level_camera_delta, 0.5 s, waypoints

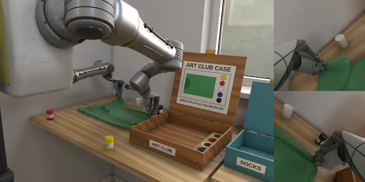R 84 429 1229, 5 100 7, 64 -9 76, 0, tips 17 43 135, 26 55 136, 7 54 136, -11 51 132. L -110 406 1483, 5 100 5, -75 7 -65, 0, tips 19 -53 134, 28 -57 137, 5 -44 130, -11 -51 131. Base. Camera 471, 1 25 97, 100 -2 0

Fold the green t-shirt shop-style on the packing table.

R493485492508500493501t506542477i494478489m498486492r500500500 L477460472508492491500t505463479i490527487m501501499r500499500 B500500500
